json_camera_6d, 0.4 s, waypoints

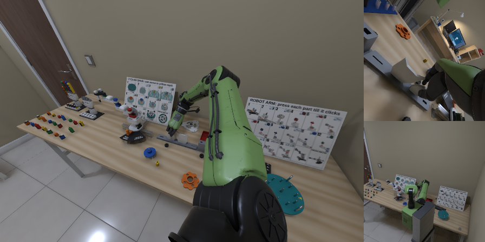R -55 73 725, -32 66 68, -37 57 -73, 6, tips 15 31 124, 16 62 125, 6 43 74, -10 40 66. Base. Head -55 38. Camera 576, 0 -79 -62
{"arm": {"position": [-0.055, 0.073, 0.725], "rotation": [0.875, 0.481, -0.061, -0.366, 0.574, -0.733], "gripper": 0.006, "thumb": [0.015, 0.031, 0.124], "index": [0.016, 0.062, 0.125], "middle": [0.006, 0.043, 0.074], "ring": [-0.010, 0.040, 0.066]}, "base": [0.000, 0.000, 0.000], "head": [-0.961, 0.663]}

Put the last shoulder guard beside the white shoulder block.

{"arm": {"position": [-0.055, 0.073, 0.725], "rotation": [0.872, 0.487, -0.056, -0.366, 0.571, -0.735], "gripper": 0.000, "thumb": [0.015, 0.039, 0.125], "index": [0.017, 0.055, 0.126], "middle": [0.006, 0.043, 0.074], "ring": [-0.010, 0.040, 0.066]}, "base": [0.000, 0.000, 0.000], "head": [-0.958, 0.662]}
